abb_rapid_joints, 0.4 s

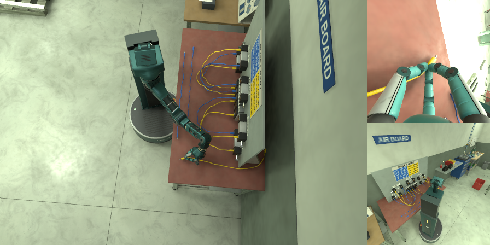R joints -29 51 66 -33 -94 158, 605 127 31, -2 -70 -72, -87 -34 35, 0, tips 0 -10 154, 5 3 152, -8 5 154. Torso joints 507. Base. Camera 973 -48 2122, -29 10 -95, 25 97 3
MoveAbsJ [-29.5,50.9,65.9,-33.3,-93.5,158.1], vmax, fine, tool0;
g_MoveTo 0.2;
Set_thumb [0.0,-10.0,153.8];
Set_index [5.1,2.9,151.6];
Set_middle [-8.1,4.7,154.3];
Set_torso [507.3];
Set_base [0.0,0.0,0.0];

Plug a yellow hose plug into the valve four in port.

MoveAbsJ [-24.5,47.2,77.3,-29.8,-95.5,144.4], vmax, fine, tool0;
g_MoveTo 0.0;
Set_thumb [0.0,-1.2,149.2];
Set_index [-1.5,-1.1,148.1];
Set_middle [3.4,-1.8,148.0];
